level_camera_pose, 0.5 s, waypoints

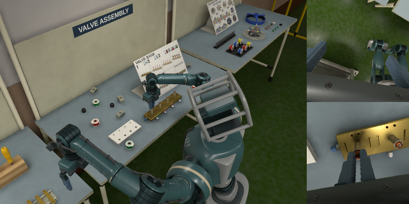R -11 1136 1253, 0 100 0, 68 0 74, 10. L -267 850 569, 0 100 0, 48 0 88, 110. Base. Camera 2039, 0 66 75, 100 0 0
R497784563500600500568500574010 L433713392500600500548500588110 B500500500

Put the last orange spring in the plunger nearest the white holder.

R497785563500600500567500574007
